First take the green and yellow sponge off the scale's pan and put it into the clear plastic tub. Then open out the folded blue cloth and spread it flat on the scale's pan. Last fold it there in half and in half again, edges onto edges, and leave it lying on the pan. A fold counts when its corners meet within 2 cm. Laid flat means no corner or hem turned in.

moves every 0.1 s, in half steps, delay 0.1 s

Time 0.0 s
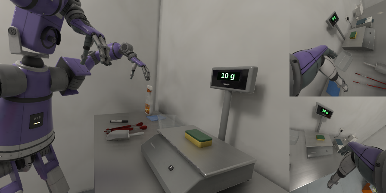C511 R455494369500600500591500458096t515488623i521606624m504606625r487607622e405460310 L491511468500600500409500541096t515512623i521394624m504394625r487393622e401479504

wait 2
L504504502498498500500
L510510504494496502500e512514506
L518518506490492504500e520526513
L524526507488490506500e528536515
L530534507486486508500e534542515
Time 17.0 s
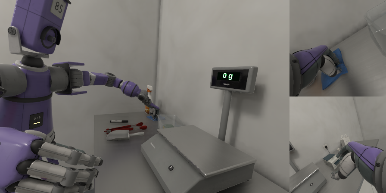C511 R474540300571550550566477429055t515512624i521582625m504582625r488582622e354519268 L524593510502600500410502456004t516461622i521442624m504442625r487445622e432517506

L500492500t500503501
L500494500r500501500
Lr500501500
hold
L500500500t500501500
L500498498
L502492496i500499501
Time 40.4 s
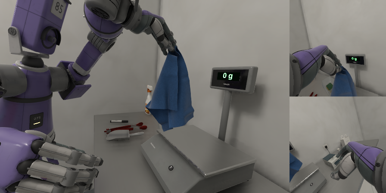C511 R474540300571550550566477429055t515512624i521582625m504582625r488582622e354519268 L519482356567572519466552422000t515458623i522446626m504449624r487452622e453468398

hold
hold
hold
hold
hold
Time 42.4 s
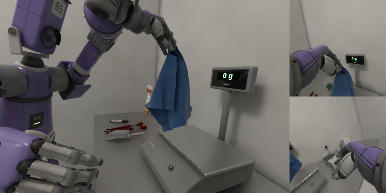C511 R474540300571550550566477429055t515512624i521582625m504582625r488582622e354519268 L519482356567572519466552422000t515458623i522446626m504449624r487452622e453468398

hold
hold
hold
hold
hold
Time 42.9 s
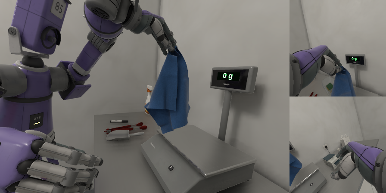C511 R474540300571550550566477429055t515512624i521582625m504582625r488582622e354519268 L519482356567572519466552422000t515458623i522446626m504449624r487452622e453468398

R502500502500500502500
R510504504504502502500e514494498
R520508511510506504500
R528514517514508506500
R535518525518510510500e554502499
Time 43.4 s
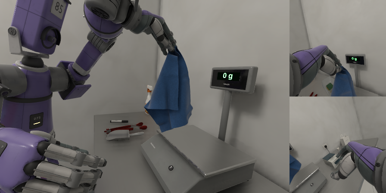C511 R476540301571549550565481427055t515512624i521582625m504582625r488582622e356519268 L519482356567572519466552422000t515458623i522446626m504449624r487452622e453468398

R543522533520514511500e570496502
R549524541520518513500e584498506
R553528547522522515500e594498512
R553528553520524515500e600492519
R551526557518526514500e607486529
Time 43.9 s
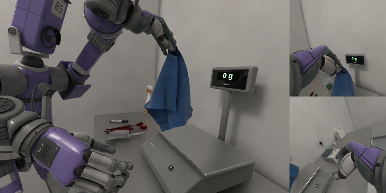C511 R488546310573548549555502417055t515512624i521582625m504582625r488582622e375519269 L519482356567572519466552422000t515458623i522446626m504449624r487452622e453468398

R546526565516530512500e613482539
R538522567510532508500e611476549
R530520567506534506500e609474559
R524518567502534502500e608470573
R518512562498534496500e598468579
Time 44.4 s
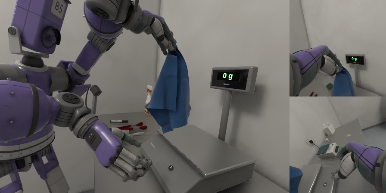C511 R499553326580550534530517406055t515512624i521582625m504582625r488582622e404514281 L519482356567572519466552422000t515458623i522446626m504449624r487452622e453468397

R511504556494532488500e588466584
R505500552492532482500e580468590
R501490548491528478500e566470590
R497482544489522474500e554472587
R493478540487518470500e544476583
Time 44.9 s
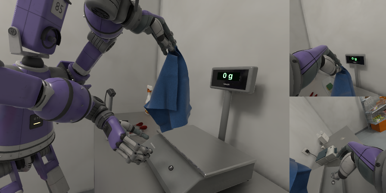C511 R502553340592540508504511401055t515512624i521582625m504582625r488582622e426505303 L519482356567572519466552422000t515458623i522446626m504449624r487452622e453468398

R493474536489514470500e534480575
R493472532491512472500e526482569
R491476528491508476500e519486554
R491480522493504480500e513490542
R494486514496502486500e509496532
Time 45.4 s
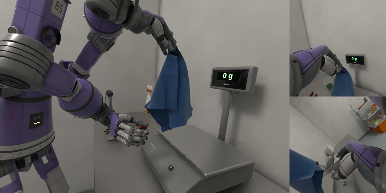C511 R500545348599514494493501400055t515512624i521582625m504582625r488582622e434500322 L519482356567572519466552422000t515458623i522446626m504449624r487452622e453468398

R498492508498502492500
hold
R500500500
hold
hold
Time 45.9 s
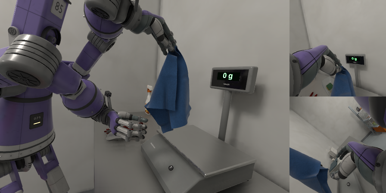C511 R500543350599507492492500400055t515512624i521582625m504582625r488582622e435499326 L519482356567572519466552422000t515458623i522446626m504449624r487452622e453468398

hold
hold
R496500496500498502500t500504500i500497500m500497500r500497500 L498500500502508502500
R494502492498496506500t501505500m500499500r500495500e495500480 L494500500504516504500e511490532
R492502490498496508500t501518498i500491499m500495499 L492498502506526506500
R492502490498496508500t500503500i500497500m500497500 L490500502508532508500
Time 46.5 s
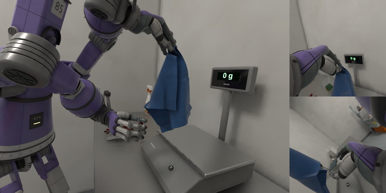C511 R499543350599509493494499400051t515514624i521580625m504580625r488580622e435499324 L519482356567573516461553424000t515458623i522446626m504449624r487452622e454467401

R490502486498494510500t501511498i500493499m500495499 L490498502510536508500
R488502482498492514500t500493501i500502500m500499500 L488498502510536508500
R487502480498492514500 L488498502510538508500
R487504480498492514500m500501501 L490498500510538510500
R488504482496492516500 L492500502510536510500
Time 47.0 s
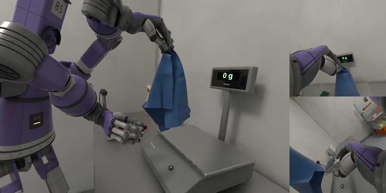C511 R496544346598519499499497400041t515520624i521576625m504576625r488578622e431495318 L516482356564576501436555446000t516458623i522446626m504449624r487452622e457462416

R487504480496492516500 L490500502508536508500t502482493
R487502480496490516500 L490500502508536508500
R487502480498490514500e475488461 L490498500510536510500
R487502480498492514500e475490461 L490498500510538510500r500501500e519518551
R487504480498492516500 L492500502510538508500e523526549
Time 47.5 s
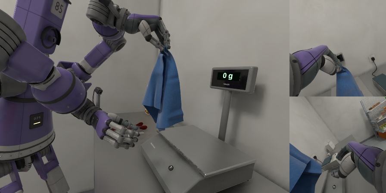C511 R492546341594532506508494401045t515517624i521577625m504577626r488578622e426490310 L513482356556582488418552475000t516457623i522445626m504449624r487452622e459462431

R489502480496492516500 L494502504508536508500
R487500480496490516500 L492500502508536506500
R487500480498490514500 L490500502508538504500
R489500480498490512500 L488500502506538500500
R488500482498488512500 L490502502504538498500
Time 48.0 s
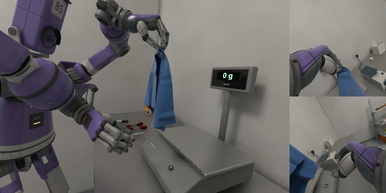C511 R489547336588545512518492402045t515517624i521577625m504577626r488578622e419485302 L510482355545587478412547509000t516457623i522445626m504448624r487453622e463468443

R488498482498488512500 L492502504504540498500
R488498482498488510500 L490502504504540498500
R490498482500486508500 L490500504504540498500e503522538
R492498484500484506500 L490502502504538498500e501520534
R490498482500482504500e457502461 L492502502504538496500e501522532
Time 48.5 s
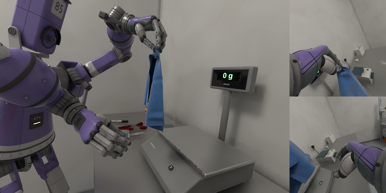C511 R486547331582554521529493405045t515517624i521577625m504577626r488578622e410481295 L507482356536587467422548541000t516457623i522445626m504448624r487453622e465474455

R490496484500482504500e453510459 L492502502504538498500
R490496484500482504500e451512459 L492500504504540498500
R492496484500482502500e453510465 L492500502504538498500
R492496484500482502500e451514465 L494500502504538498500
R492496484502482504500e449514467 L498502500504540498500
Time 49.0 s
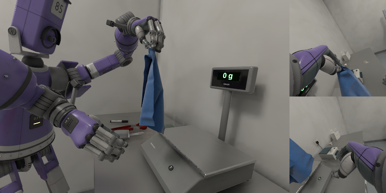C511 R483546327575556534545494411045t515517624i521577625m504577626r488578622e398483285 L504483356526588459443548567000t516457623i522445626m504448624r487453622e466480461

R492496484502482504500e449516469 L500500500504540498500
R492496482500484504500e453518473 L502500500504538498500
R492494484500484504500e455516477 L504498500502538498500
R492494484500482504500e454510481 L504498500502540498500
R492496484500482504500e456510483 L506502498502540498500
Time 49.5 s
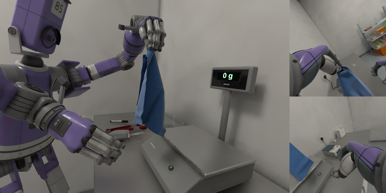C511 R481545324567559545558496419045t515517624i521577625m504577626r488578622e386487277 L504482356512589455471546584000t516457623i522445626m504448624r487453622e469486459

R492494484500484502500e462508487 L506498498502538498500
R492496484502484502500e464506489 L506498498504538498500
R492496486502484504500e468506491 L506498498504538498500
R492496486500484504500e472506493 L506502496502540498500
R496494490500488502500e480504495 L506496496502538498500
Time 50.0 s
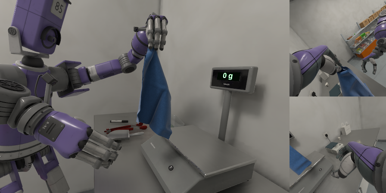C511 R478544320557561555570499429045t515517624i521577625m504577626r488578622e376489273 L505482356497590456503544590000t516457623i522445626m504448624r487453622e474489449

R496496492500490502500e484506496 L506500496504536498500
R496496492500492500500 L504498498502528498500
R496498492500492500500 L502498498502520498500
L502502500502510500500
hold
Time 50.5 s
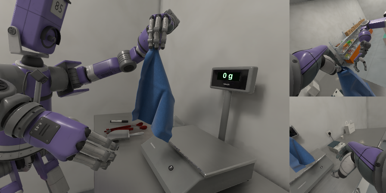C511 R477543318551561560577499436045t515517624i521577625m504577626r488578622e371490272 L506482355487591460529542586000t516457623i522445626m504448624r487453622e475488434

L500500500
hold
hold
hold
hold
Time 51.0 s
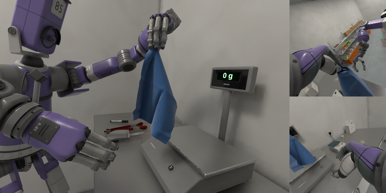C511 R477543318551561560577499436045t515517624i521577625m504577626r488578622e371490272 L505482355486591460530542586000t516457623i522445626m504448624r487453622e475487432

hold
hold
hold
hold
L500500500500502500500
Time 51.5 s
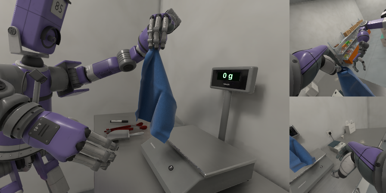C511 R477543318551561560577499436045t515517624i521577625m504577626r488578622e371490272 L505482355486591460530542586000t516457623i522445626m504448624r487453622e475487432

hold
hold
hold
hold
hold
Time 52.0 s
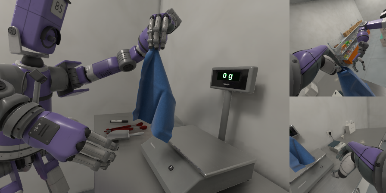C511 R477543318551561560577499436045t515517624i521577625m504577626r488578622e371490272 L505482355485591461531542585000t516457623i522445626m504448624r487453622e474487432

hold
hold
hold
hold
hold
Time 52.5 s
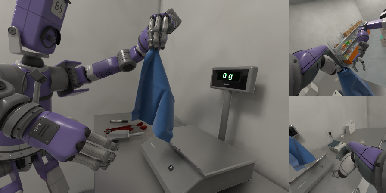C511 R477543318551561560577499436045t515517624i521577625m504577626r488578622e371490272 L505482355485591461531542585000t516457623i522445626m504448624r487453622e474487432

hold
hold
hold
hold
hold
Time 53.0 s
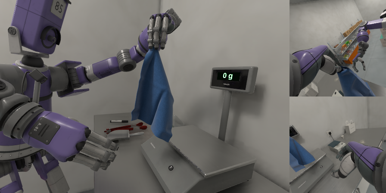C511 R477543318551561560577499436045t515517624i521577625m504577626r488578622e371490272 L505482355485591461531542585000t516457623i522445626m504448624r487453622e474487432

hold
hold
hold
hold
hold
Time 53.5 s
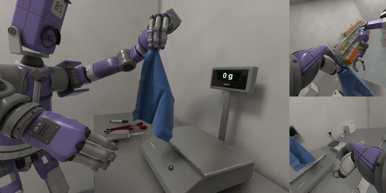C511 R477543318551561560577499436045t515517624i521577625m504577626r488578622e371490272 L505482355485591461531542585000t516457623i522445626m504448624r487453622e474487432

hold
hold
hold
hold
hold
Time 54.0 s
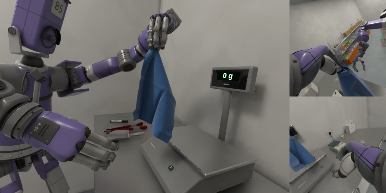C511 R477543318551561560577499436045t515517624i521577625m504577626r488578622e371490272 L505482355485591461531542585000t516457623i522445626m504448624r487453622e474487432

hold
hold
hold
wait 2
R506490514506496496500t500504500i500497501m500496500r500496500e502516496
R513480530512490492500t500505499i500499500m500498499e504526492
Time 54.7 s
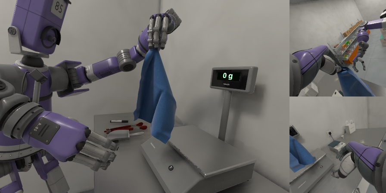C511 R477543318551561561577499436045t515517624i521577625m504577626r488577622e371490272 L505482355485591460531542585000t516457623i522445626m504448624r487453622e474487432

R521470545518484488500t501518497i500492499m500495499e512540490
R525464555522480485500t500502500i500498500m500499500e520544491
R526464561524478483500t501510498i500492499m500496499e526554493 Le502502498
R526468559524480485500t499492502i500502501m500501501e528554495
R525476549518486486500e530552499
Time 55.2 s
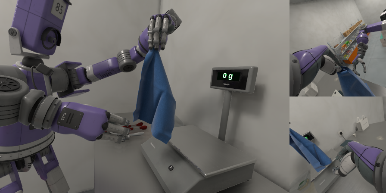C511 R483534332545543578587500450027t516528623i521569625m504572625r488574622e376500270 L506482355485591461530542585000t516457623i522445626m504448624r487453622e475488431

R519492541512490492500m500502501e528548501
R517502536506496496500e528544503
R517502536t500499500e532538507
R517508536e532538509
R517514534e534540511 Li498514494
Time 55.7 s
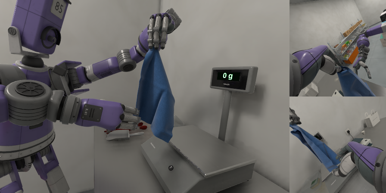C511 R488532343542535584589499455038t515521625i521573626m504573626r488574622e384511271 L506482355485591461531542585000t516457623i522445626m504448624r487453622e475487432

R517514532e530540511
R515514528e526538511
R510506518e516524508
hold
R500500500
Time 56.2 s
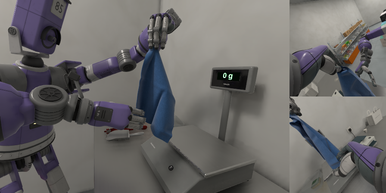C511 R491535350543535584589499455038t515521625i521573626m504573626r488574622e391520274 L506482355485591461531542585000t516457623i522445626m504448624r487453622e474487432

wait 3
R500500500
hold
Rt500502500i500497500m500498500r500498500
Rt500506500i500494500m500494500r500495500
Ri500494500r500495500
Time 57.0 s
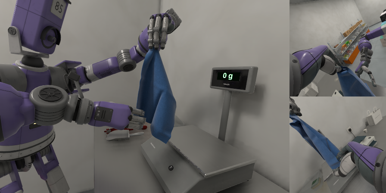C511 R491535350543534584589499455036t515521625i521572626m504572626r488573622e391520274 L506482355485591461531542585000t516457623i522445626m504448624r487453622e475487432

Rt500505500i500494500m500494500r500495500
Rt500505500i500494500m500494500r500495500
Rt500505500i500494500m500494500r500495500
Rt500505500i500494500m500494500r500495500
Rt500505500i500494500m500494500r500495500
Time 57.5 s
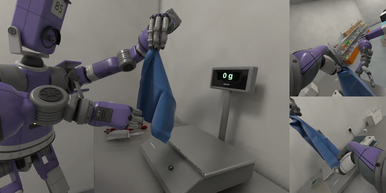C511 R491535350543534584589499455017t515530625i521562626m504563626r488564622e391520274 L505482355485591461531542585000t516457623i522445626m504448624r487453622e475487432

Rt500505500i500494500m500494500r500495500
Rt500505500i500493500m500494500r500495500
Rt500505500i500493500m500494500r500494500
Rt500505499m500494499r500494500
Rt500505500r500494500
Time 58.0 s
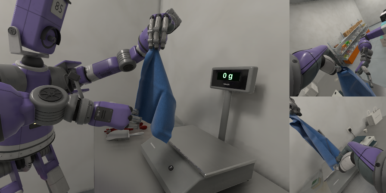C511 R491535350543534584589499455001t515537625i521553626m504553626r488556622e391520274 L505482355485591461531542585000t516457623i522445626m504448624r487453622e474487432

Rt500505500i500494499m500494500r500494500
Rt500505500r500494500
Rt500507499
Rt501510497i499494498m500497498
Rt502519494i498490496m501495497
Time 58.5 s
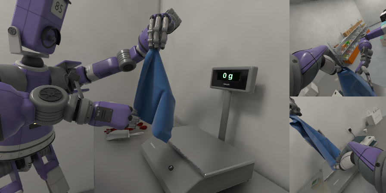C511 R491535350543534584589499455000t515538626i522550626m504549627r488548622e391520274 L505482355485591461531542585000t516457623i522445626m504448624r487453622e474487432

Rt503526489i498485493m501493495
Rt503526489r500499500
hold
Rm500492496
hold
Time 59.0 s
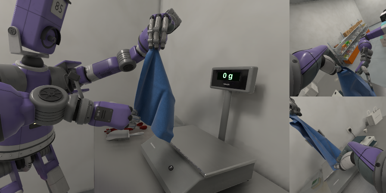C511 R491535350543534584589499455000t514540625i518551626m504549626r488547622e391520274 L505482355485591461531542585000t516457623i522445626m504448624r487453622e475487432

hold
hold
hold
hold
hold
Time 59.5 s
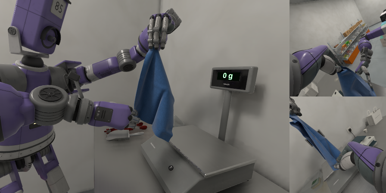C511 R491535350543534584589499455000t514541625i518551626m503548626r488547622e391520274 L505482355485591461531542585000t516457623i522445626m504448624r487453622e475487432

hold
hold
R496490488492500502500 L504510508498500500500
R491480474482502502500 L508520516496500500500
R487472462472504503500 L509526524494500502500
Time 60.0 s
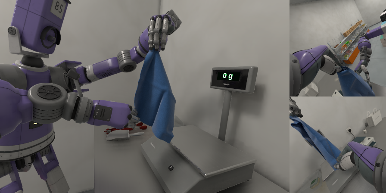C511 R491534348543538582589498455000t514541625i518551626m503548626r488547622e390518274 L506483356486590460530543585000t516457623i522445626m504448624r487453622e475488433

R485466456466506505500 L511530526494500504500
R485464456464506505500 L511534526494500504500
R487464456464506505500 L513540526492500504500
R489460456462506505500 L511546524488500504500
R491458462462506505500 L509548520484500506500
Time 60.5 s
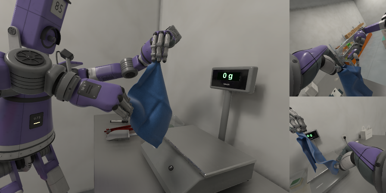C511 R487526336545562564587487452000t514541625i518551626m503548626r488547622e384501272 L509492362483587454529549582000t516457623i522445626m504448624r487453622e477497442

R495456468464504507500 L508550516482500508500
R497456474464504509500e498440518 L506550512482500508500e499550536
R501454478464504509500e503438522 L502550506482500508500e497554530
R503450480464502509500 L498550500480500507500e497564520
R504450486464502509500 L494548490480500507500e498568510
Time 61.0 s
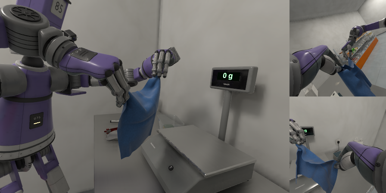C511 R486515327543582538586476455000t514541625i518551626m503548626r488547622e382486276 L510505365479577440526564573000t515457623i522445626m504448624r487453622e477511451

R506448488464502509500 L490546484480500507500e496568504
R508448492466502509500 L487540478480502507500e494562500
R510442494466502509500 L485538474480502507500e492560494
R516434500470500509500e531462539 L483538470482500508500e490564488
R522418507476496509500e537468539 L483534470482500508500e488564484
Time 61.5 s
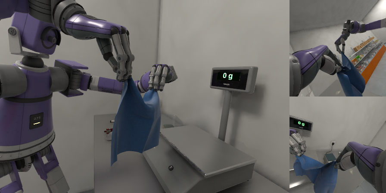C511 R488501323536593509588470462000t514541625i518551626m503548626r488547622e386474284 L507515359474563427521577560000t515457623i522445626m504448624r487453622e476528452

R526416513478494511500 L485534472484500506500e487560480
R528420517480496509500 L487528476486500506500
R524430519484496508500 L487524480488500504500
R516452512488496506500 L490520484490500504500
R508474506 L494510490
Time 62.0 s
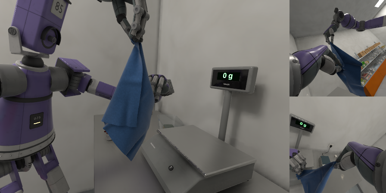C511 R494481327527596494592472471000t514541625i518551626m503548626r488547622e396464297 L503523352471552419517586549000t515457623i522445626m504448624r487453622e473541448

R502492502498500500500
hold
R500500500
hold
hold
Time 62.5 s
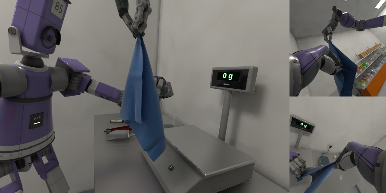C511 R495479327527596492592472472000t514541625i518551626m503548626r488547622e397463300 L502523352471550419517586548000t515457623i522445626m504448624r487453622e472543447

hold
hold
hold
hold
hold
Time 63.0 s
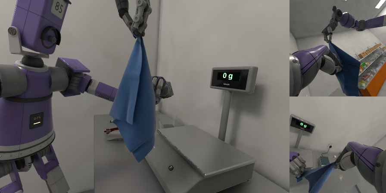C511 R495479327527596492592472472000t514541625i518551626m503548626r488547622e397463299 L502523352471550419517586548000t515457623i522445626m504448624r487453622e472543447

hold
hold
hold
hold
hold
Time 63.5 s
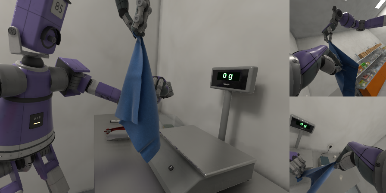C511 R495479327527596492592472472000t514541625i518551626m503548626r488547622e397463299 L502523351471550419517586548000t515457623i522445626m504448624r487453622e472543447

hold
hold
hold
hold
hold
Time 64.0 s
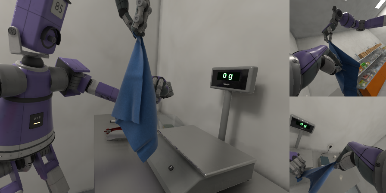C511 R495479327527596492592472472000t514541625i518551626m503548626r488547622e397463299 L502523351471550419517586548000t515457623i522445626m504448624r487453622e472543447

hold
hold
hold
hold
hold
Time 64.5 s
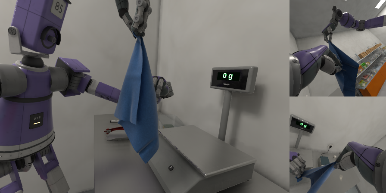C511 R495479327527596492592472472000t514541625i518551626m503548626r488547622e397463299 L502523351471550419517586548000t515457623i522445626m504448624r487453622e472543447

hold
hold
hold
hold
hold
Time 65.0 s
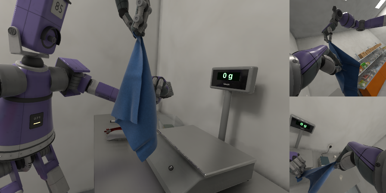C511 R495479327527596492592472472000t514541625i518551626m503548626r488547622e397463299 L502523351471550419517586548000t515457623i522445626m504448624r487453622e472543447

hold
hold
hold
hold
hold
